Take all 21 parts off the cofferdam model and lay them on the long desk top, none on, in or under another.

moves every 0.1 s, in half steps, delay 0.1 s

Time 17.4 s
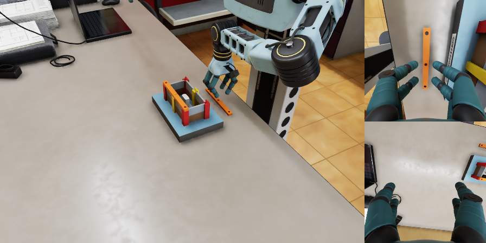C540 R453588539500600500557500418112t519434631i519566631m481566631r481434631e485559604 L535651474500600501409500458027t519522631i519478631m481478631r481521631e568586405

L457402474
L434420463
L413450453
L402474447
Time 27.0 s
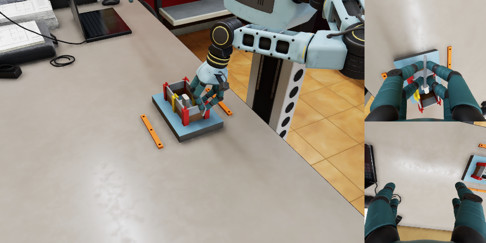C540 R454588539500600500557500418112t519434631i519566631m481566631r481434631e485559604 L517634428472596498407472478001t519508630i519491631m481492631r481508631e597573393

L504580420491524537500
L505588430491524537500
L505588448492522533500e541512507
L506584467494518528500e521516507
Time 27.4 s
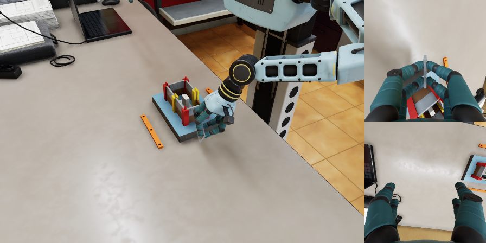C540 R454588539500600500557500418112t519434631i519566631m481566631r481434631e485559604 L516648415451587499413451493001t519508630i519491631m481492631r481508631e612576394

L504568484496512518500
L505550495
L504528501
hold
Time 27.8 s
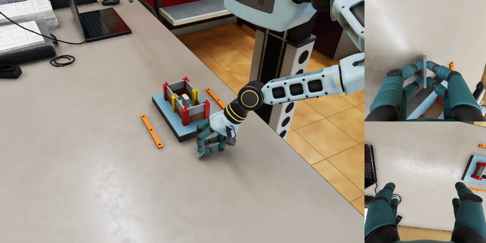C540 R454588539500600500557500418112t519434631i519566631m481566631r481434631e485559604 L517659411443582500418443501001t519508630i519491631m481491631r481508631e614578395

hold
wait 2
Lt500495499i500508497m500508497r500492497
L504500501t500501500i500499500m500501500r500501500
L508498501t500502500i500498500m500498500r500502500
